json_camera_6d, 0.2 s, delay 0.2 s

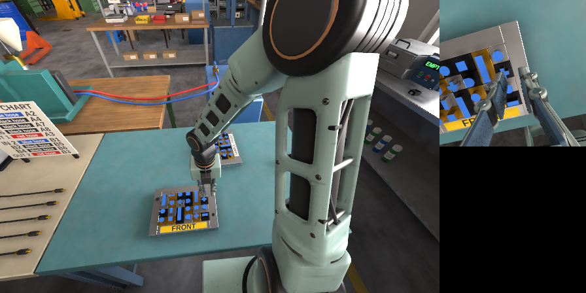R -46 171 671, 0 70 72, 99 -8 8, 21. Base. Camera 702, 0 -69 -72
{"arm": {"position": [-0.046, 0.171, 0.671], "rotation": [-0.111, -0.711, 0.695, 0.994, -0.081, 0.076], "gripper": 0.021}, "base": [0.000, 0.000, 0.000]}

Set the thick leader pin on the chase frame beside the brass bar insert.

{"arm": {"position": [0.052, 0.121, 0.703], "rotation": [-0.113, -0.712, 0.693, 0.994, -0.085, 0.074], "gripper": 0.021}, "base": [0.000, 0.000, 0.000]}
